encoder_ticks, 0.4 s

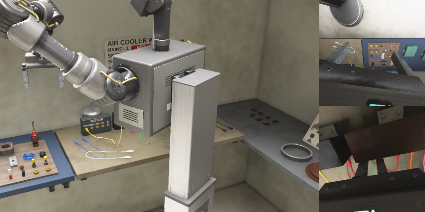R joints 78 51 -118 83 -50 -7 -31, 501 -463 52, 7 -3 -100, -45 -89 0, 21. L joints 154 45 -121 134 -73 42 133, 359 302 506, 0 0 -100, 64 77 0, 110. Torso joints 864. Base. Camera -737 1063 969, 55 -74 -39, -80 -60 2
2936,2632,704,2990,1483,1971,1691,21,3796,2558,672,3570,1215,2530,3563,110,864,0,0,2048

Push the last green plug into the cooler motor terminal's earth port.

2957,2650,709,3030,1459,1961,1706,21,3797,2559,672,3572,1215,2530,3563,110,865,0,0,2048
